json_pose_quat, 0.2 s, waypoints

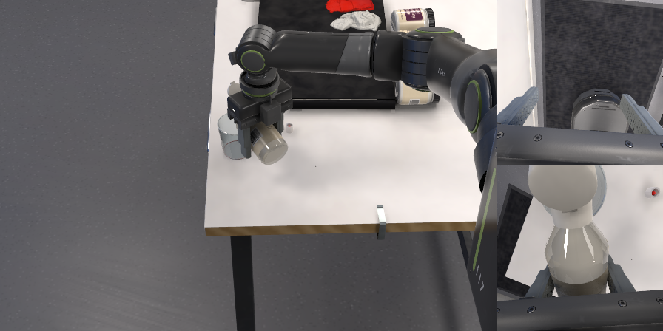R 389 -641 79, 0 1 -100, -84 -55 0, 57. L 641 233 67, 0 0 -100, 0 -100 0, 110. Camera 377 527 1081, 2 -74 -67, -100 0 -3
{"right": {"position": [0.389, -0.641, 0.079], "rotation": [0.003, -0.879, 0.477, 0.003], "gripper": 0.057}, "left": {"position": [0.641, 0.233, 0.067], "rotation": [0.001, -1.000, 0.000, 0.001], "gripper": 0.110}}

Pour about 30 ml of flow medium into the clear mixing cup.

{"right": {"position": [0.389, -0.640, 0.079], "rotation": [0.008, -0.879, 0.477, 0.015], "gripper": 0.052}, "left": {"position": [0.641, 0.234, 0.067], "rotation": [0.000, -1.000, -0.001, 0.001]}}
